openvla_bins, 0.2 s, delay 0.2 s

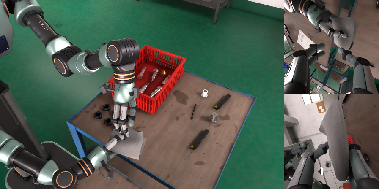R -58 150 814, 74 -49 46, -13 57 81, 2, tips 0 -11 147, 12 9 148, -12 7 147. L -47 98 732, 3 93 36, 40 -34 85, 35, tips 0 26 146, 12 -25 146, -12 -26 147. Camera 1788, 0 -69 -72

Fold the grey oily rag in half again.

128 129 128 149 115 140 0 128 128 128 128 128 128 128 128 128 126 125 130 127 107 112 70 128 128 128 128 128 128 128 128 128
